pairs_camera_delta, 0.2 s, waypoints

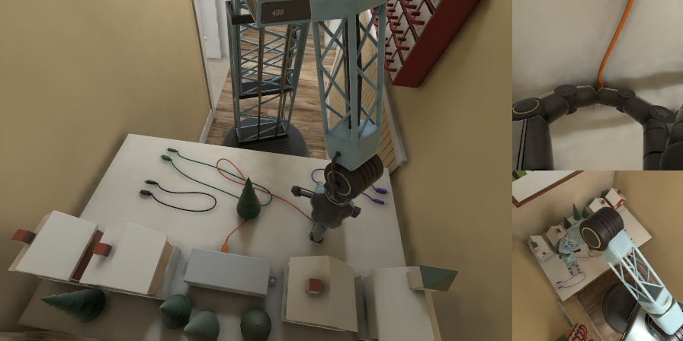R 182 154 698, -2 54 84, 40 -76 51, 0, tips 0 -13 158, 30 122 159, 0 7 159, -30 120 161. Base. Camera 676, 2 -54 -84

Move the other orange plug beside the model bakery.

position x=+1 y=+0 z=+3 rotation rx=+0.0 ry=-0.4 rz=-0.6 thumb thumb_x=+0 thumb_y=+1 thumb_z=-1 index index_x=+0 index_y=+0 index_z=+0 middle middle_x=+0 middle_y=+0 middle_z=+1 ring ring_x=+0 ring_y=+0 ring_z=+0 | base forward=+0 left=+0 turn_left=+0.0
